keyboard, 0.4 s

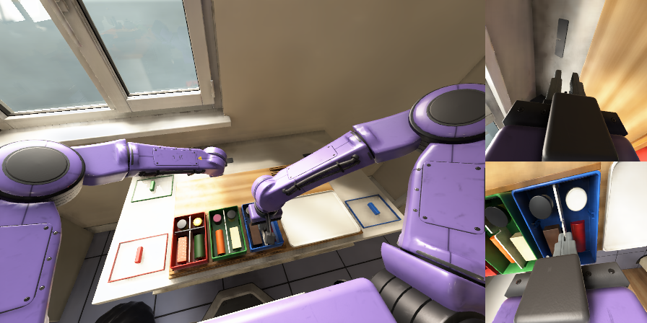R 68 569 226, 0 100 0, 98 0 20, 2. L -118 530 472, -13 78 62, 15 63 -76, 20. Base. Camera 636, 0 73 68, 100 0 0

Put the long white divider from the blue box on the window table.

R> d1 r44 w5 x2 L> a10 r3 s60 k10 l2
